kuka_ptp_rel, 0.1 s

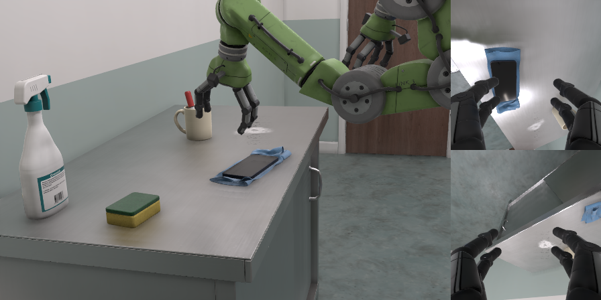R joints -14 -18 90 65 116 150 30, 525 -97 201, 40 7 -91, -18 98 0, 90, tips 18 -53 147, 18 53 147, -18 53 147, -18 -53 147. L joints 27 -29 93 62 134 142 -45, 477 359 140, 33 -1 -94, 79 54 27, 90, tips 18 53 147, 18 -53 147, -18 -53 147, -18 53 146. Torso joints 722. Camera -566 916 400, 85 -45 -27, -48 -88 -4

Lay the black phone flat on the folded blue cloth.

R: PTP_REL {A1 0.01, A2 0.06, A3 -0.05, A4 -0.03, A5 0.02, A6 -0.02, A7 0.01}
L: PTP_REL {A1 0.01, A2 0.18, A3 0.03, A4 -0.20, A5 -0.03, A6 0.05, A7 -0.05}
L: GRIP(90.5)
